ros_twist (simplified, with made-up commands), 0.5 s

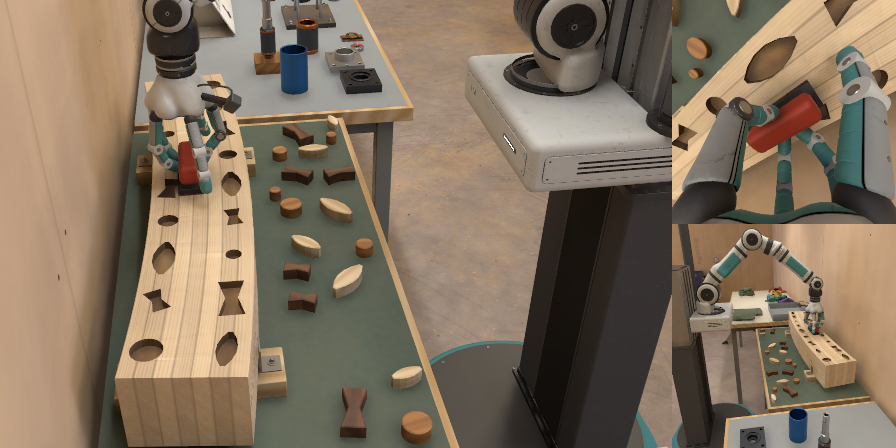R 641 -24 183, 0 1 -100, 100 -1 0, 29, tips 0 -23 146, 89 -29 145, 13 18 146, -13 19 145, -95 -31 143. Base. Camera 580 1144 826, -13 -82 -56, -99 15 0

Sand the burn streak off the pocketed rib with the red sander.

twist: {linear: {x: 0.000, y: -0.179, z: 0.000}, angular: {x: 0.00, y: 0.00, z: 0.00}}
gripper: {position: 0.014}
thumb: {thumb_x: 0.000, thumb_y: 0.000, thumb_z: 0.000}
index: {index_x: 0.000, index_y: 0.000, index_z: 0.000}
middle: {middle_x: 0.000, middle_y: 0.000, middle_z: 0.000}
ring: {ring_x: -0.002, ring_y: -0.002, ring_z: 0.000}
little: {little_x: 0.000, little_y: 0.000, little_z: 0.000}
cmd_vel: {linear: {x: 0.000, y: 0.000}, angular: {z: 0.000}}
